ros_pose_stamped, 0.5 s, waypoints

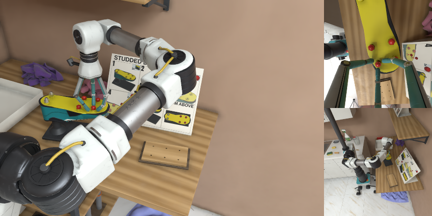R 523 -18 183, 0 0 -100, 82 -58 0, 28, tips 0 -21 199, 18 10 199, -18 10 199. Camera -238 -471 840, 78 19 -60, 29 -95 8
pose: {position: {x: 0.5234, y: -0.0178, z: 0.1832}, orientation: {x: -0.888, y: -0.460, z: 0.002, w: 0.000}}
gripper: {position: 0.0284}
thumb: {thumb_x: 0.0000, thumb_y: -0.0206, thumb_z: 0.1991}
index: {index_x: 0.0179, index_y: 0.0104, index_z: 0.1989}
middle: {middle_x: -0.0179, middle_y: 0.0099, middle_z: 0.1994}

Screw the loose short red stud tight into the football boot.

pose: {position: {x: 0.5236, y: -0.0173, z: 0.1840}, orientation: {x: -0.441, y: -0.898, z: 0.000, w: 0.001}}
gripper: {position: 0.0167}
thumb: {thumb_x: 0.0000, thumb_y: -0.0155, thumb_z: 0.1991}
index: {index_x: 0.0114, index_y: 0.0063, index_z: 0.1989}
middle: {middle_x: -0.0127, middle_y: 0.0073, middle_z: 0.1994}
